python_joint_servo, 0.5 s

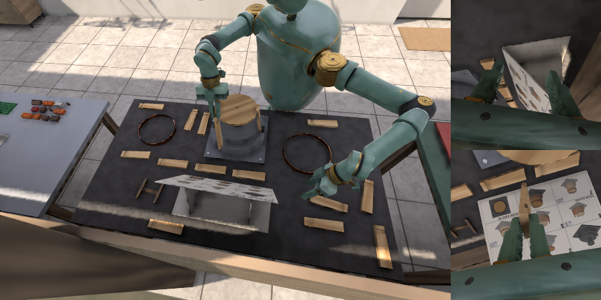R joints 99 -8 -59 65 112 -117 -120, 544 131 301, 15 34 -93, -74 66 12, 11. L joints 90 106 -85 106 -91 70 92, 403 529 169, 43 -25 -87, 83 49 26, 56. Torso joints 268. Base. Camera 774 647 943, -23 -47 -85, -85 53 -6
right.servo_j([1.720, -0.142, -1.031, 1.136, 1.949, -2.037, -2.089])
right.gripper.move(0.011)
left.servo_j([1.579, 1.853, -1.492, 1.842, -1.583, 1.221, 1.602])
left.gripper.move(0.056)
torso.move(0.268)
base.move(0.000, 0.000, 0.000)

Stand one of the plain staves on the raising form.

right.servo_j([1.749, -0.078, -1.151, 1.140, 2.168, -2.343, -2.248])
right.gripper.move(0.000)
left.servo_j([1.414, 1.717, -1.490, 1.531, -1.770, 1.327, 1.657])
